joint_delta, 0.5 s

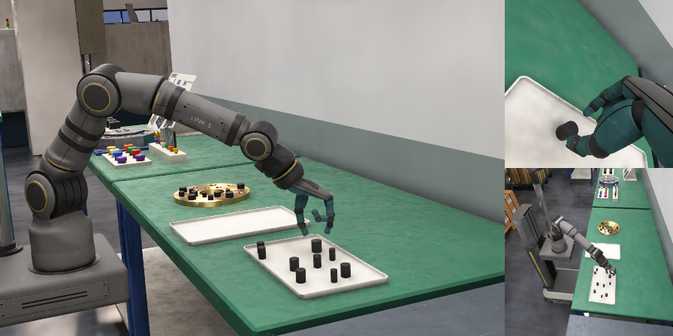R joints 56 30 24 89 2 28 -24, 519 -287 51, 0 0 -100, 96 -27 0, 19, tips 13 17 104, 13 61 106, 5 37 62. Torso joints 476. Base. Camera -62 -1412 441, 37 91 -20, 92 -38 -5

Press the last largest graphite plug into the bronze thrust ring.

R500516498516499469494501t500500500i500500500m500500500
